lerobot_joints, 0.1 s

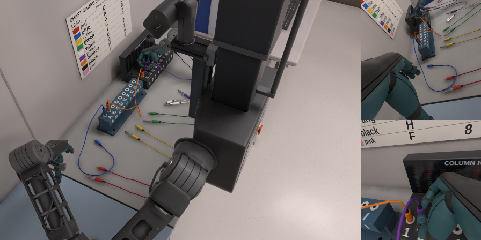R joints 5 51 3 90 91 -61 4, 540 -394 84, -2 67 -74, 100 1 -2, 2, tips 16 34 106, 19 58 108, 7 45 63, -10 43 55. L joints 26 60 -9 117 95 -89 -33, 445 287 226, 0 0 -100, -34 94 0, 96, tips 15 12 123, 21 -106 124, 4 -106 125, -13 -107 122. Torso joints 380. Base. Camera -126 666 1148, 26 -60 -76, -90 -43 3
{"right_j1.pos": 5.4, "right_j2.pos": 51.1, "right_j3.pos": 2.7, "right_j4.pos": 89.8, "right_j5.pos": 90.7, "right_j6.pos": -61.2, "right_j7.pos": 4.4, "right_grip.pos": 2, "right_thumb_x.pos": 15.6, "right_thumb_y.pos": 34.3, "right_thumb_z.pos": 106.1, "right_index_x.pos": 18.7, "right_index_y.pos": 57.6, "right_index_z.pos": 108.2, "right_middle_x.pos": 6.6, "right_middle_y.pos": 44.8, "right_middle_z.pos": 62.7, "right_ring_x.pos": -9.9, "right_ring_y.pos": 42.9, "right_ring_z.pos": 55.3, "left_j1.pos": 26.4, "left_j2.pos": 60.0, "left_j3.pos": -8.9, "left_j4.pos": 116.5, "left_j5.pos": 94.6, "left_j6.pos": -88.7, "left_j7.pos": -32.9, "left_grip.pos": 100, "left_thumb_x.pos": 15.0, "left_thumb_y.pos": 12.0, "left_thumb_z.pos": 123.1, "left_index_x.pos": 21.1, "left_index_y.pos": -105.7, "left_index_z.pos": 124.2, "left_middle_x.pos": 4.0, "left_middle_y.pos": -106.2, "left_middle_z.pos": 125.3, "left_ring_x.pos": -12.5, "left_ring_y.pos": -106.9, "left_ring_z.pos": 121.5, "t1.pos": 380.3, "forward.pos": 0.0, "left.pos": 0.0, "turn_left.pos": 0.0}

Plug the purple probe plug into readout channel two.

{"right_j1.pos": 5.2, "right_j2.pos": 51.1, "right_j3.pos": 2.7, "right_j4.pos": 89.7, "right_j5.pos": 90.6, "right_j6.pos": -61.1, "right_j7.pos": 4.2, "right_grip.pos": 0, "right_thumb_x.pos": 16.2, "right_thumb_y.pos": 40.5, "right_thumb_z.pos": 103.0, "right_index_x.pos": 20.0, "right_index_y.pos": 49.2, "right_index_z.pos": 103.2, "right_middle_x.pos": 6.6, "right_middle_y.pos": 44.5, "right_middle_z.pos": 63.3, "right_ring_x.pos": -9.9, "right_ring_y.pos": 42.7, "right_ring_z.pos": 55.5, "left_j1.pos": 26.4, "left_j2.pos": 60.0, "left_j3.pos": -8.9, "left_j4.pos": 116.5, "left_j5.pos": 94.6, "left_j6.pos": -88.7, "left_j7.pos": -32.9, "left_grip.pos": 100, "left_thumb_x.pos": 15.0, "left_thumb_y.pos": 12.0, "left_thumb_z.pos": 123.1, "left_index_x.pos": 21.1, "left_index_y.pos": -105.6, "left_index_z.pos": 124.2, "left_middle_x.pos": 4.0, "left_middle_y.pos": -106.2, "left_middle_z.pos": 125.3, "left_ring_x.pos": -12.6, "left_ring_y.pos": -106.9, "left_ring_z.pos": 121.5, "t1.pos": 380.3, "forward.pos": -0.1, "left.pos": 0.0, "turn_left.pos": 0.0}
